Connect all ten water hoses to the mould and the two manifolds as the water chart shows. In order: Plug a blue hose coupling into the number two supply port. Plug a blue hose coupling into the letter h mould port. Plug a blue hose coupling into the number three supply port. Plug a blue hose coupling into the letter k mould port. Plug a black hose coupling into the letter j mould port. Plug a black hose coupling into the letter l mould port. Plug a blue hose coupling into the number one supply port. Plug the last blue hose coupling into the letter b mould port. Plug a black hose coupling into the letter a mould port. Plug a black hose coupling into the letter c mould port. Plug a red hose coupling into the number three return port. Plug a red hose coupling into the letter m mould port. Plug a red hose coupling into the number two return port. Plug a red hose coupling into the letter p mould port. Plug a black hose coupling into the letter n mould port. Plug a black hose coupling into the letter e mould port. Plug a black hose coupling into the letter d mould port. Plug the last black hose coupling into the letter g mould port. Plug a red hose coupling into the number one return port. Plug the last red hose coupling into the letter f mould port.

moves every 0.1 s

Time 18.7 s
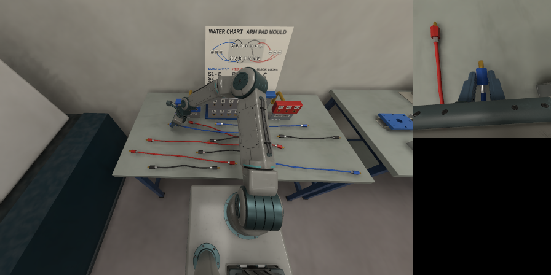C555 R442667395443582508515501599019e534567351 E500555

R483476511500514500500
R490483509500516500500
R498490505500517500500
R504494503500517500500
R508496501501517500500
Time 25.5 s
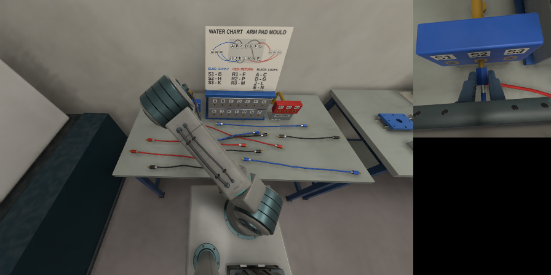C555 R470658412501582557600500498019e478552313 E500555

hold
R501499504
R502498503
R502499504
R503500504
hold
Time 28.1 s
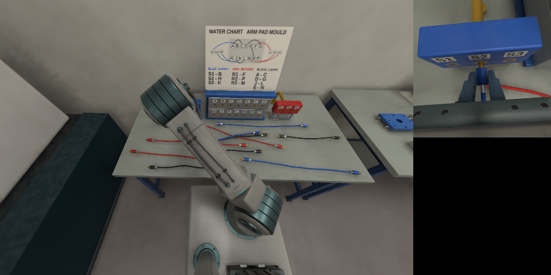C555 R470657412501582557600501498019e478552313 E500555

hold
R501500503
R501500503
R501500504
R501500505
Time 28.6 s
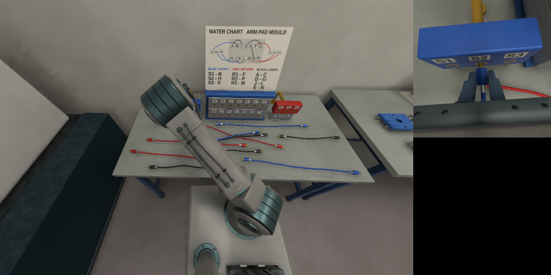C555 R470657413501582557600501498019e478552313 E500555

R501500505
R501500504500500500500
R501500506
R501500507
R501500507
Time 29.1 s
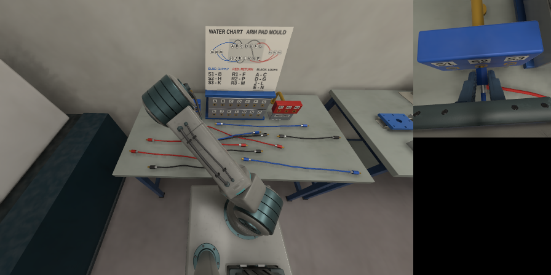C555 R470657414501583556600501498019e478553315 E500555

R501500508
R501500509500500500500
hold
R501500509
R501500507500500500500
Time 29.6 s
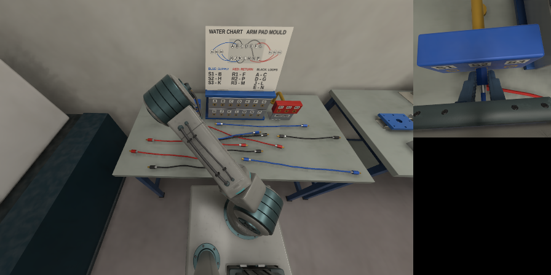C555 R470657416501583556600500498019e479553316 E500555

R501500507
R501500508500501500500
R501500509
R501500510
R501500510501500500500
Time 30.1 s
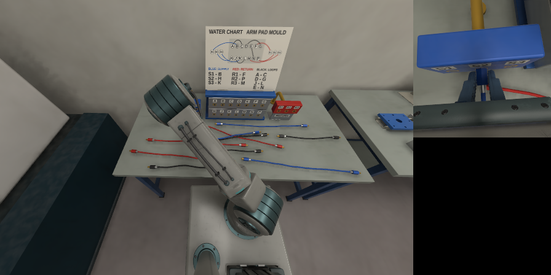C555 R470657416501584554600500497019e478554316 E500555

R500501501500500500500
hold
hold
R501501502
hold
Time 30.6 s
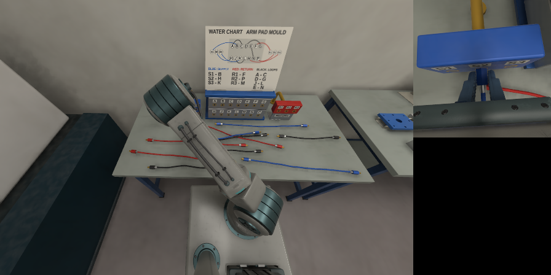C555 R470657415501584554600500497019e479553316 E500555

R500501502
R500501501
hold
R500501500
R500501499
R500501498
hold
R500501497
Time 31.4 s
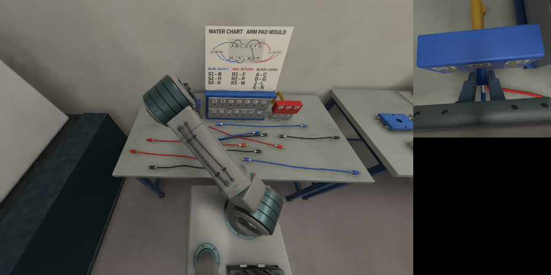C555 R470657415501584554600500497019e478553315 E500555

hold
hold
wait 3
R500501498499500500514
R500500498499500500512
R500500499
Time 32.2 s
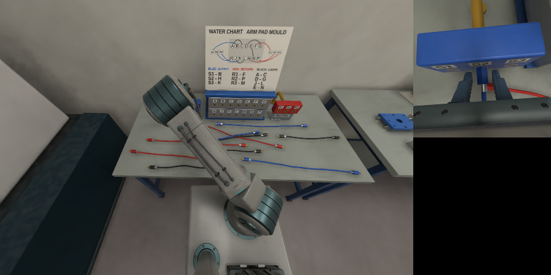C555 R470657415501584554600500497032e478553315 E500555

R501499500
hold
R501500500
hold
hold
hold
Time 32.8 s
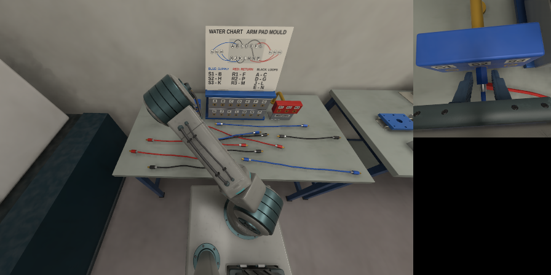C555 R470657415501584554600500497031e479553315 E500555

R499491495500500500503
R499481489
R500472481500501500496
R505468476500502500500
R516472474501506500500
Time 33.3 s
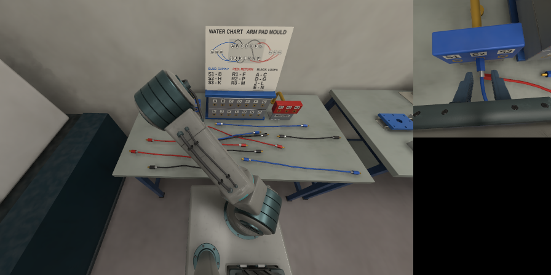C555 R471645406502584554600501495030e480545306 E500555

R529479474502512500500
R537486478502515499500
R540490481502517499500
R543494485502517499500
R544497488501517499500
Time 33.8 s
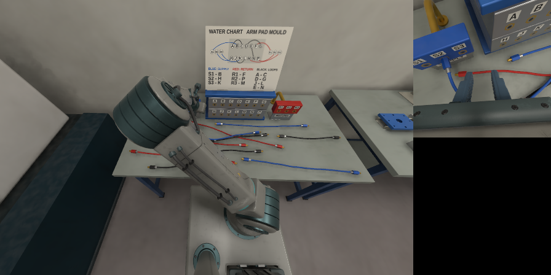C555 R491639396518582554595501468030e478541293 E500555

R543500491500517499500
R541501493500517500500
R540502494500518500500
R539502495500518499500
R538504495500517499500
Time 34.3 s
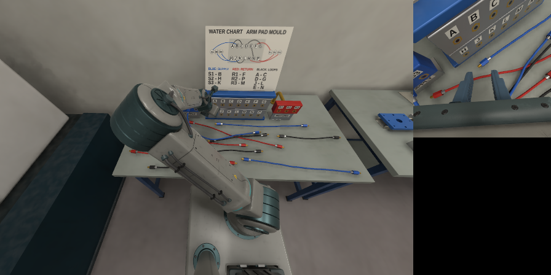C555 R512640393534582546580500440030e474544293 E500555

R538506495500517500500
R539507495500517500500
R539508495500517500500
R539508495500517500500
R540509495500517500500e496517522
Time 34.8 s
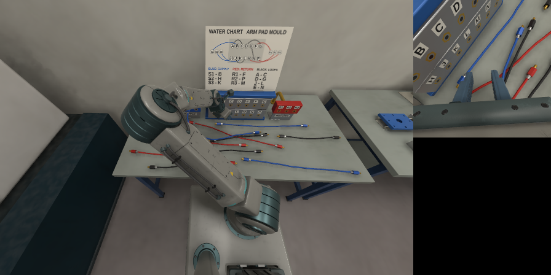C555 R533644390546582534558501419030e472550302 E500555

R541511496500517500500
R542513496500516500500
R544515495500516500500
R544515495499515499500
R543517496500513500500
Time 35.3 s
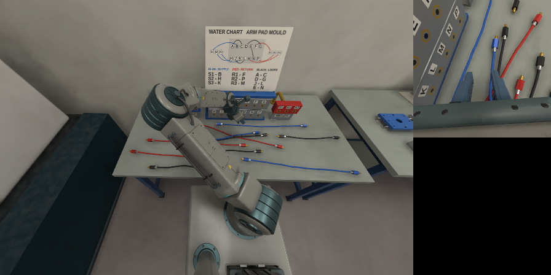C555 R555652388554582519533500405030e474559316 E500555

R542519497500511500500
R542522498500510500500
R538524500500509500500
R533524501500507500500
R528522500500505500500
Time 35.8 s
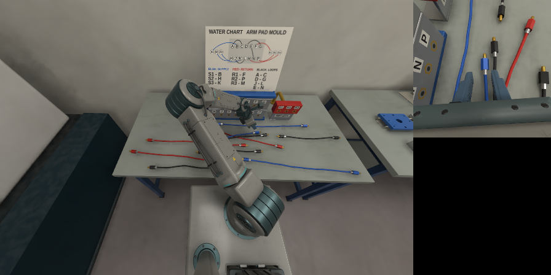C555 R575664387556582510517500401030e484567333 E500555

R521517500500503500500
R515512501500502500500
R508507501
hold
hold
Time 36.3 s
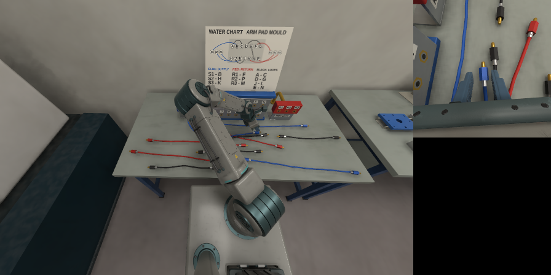C555 R580668388557582508514500401030e489571339 E500555

hold
hold
R502504500500501500496
R505509500
R507516500501502500500
R508520500
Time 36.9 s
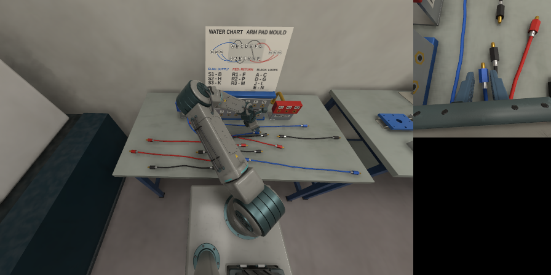C555 R582672388557582508513501401026e491573341 E500555

R506520500
R504517500
R502513500
R501510501
hold
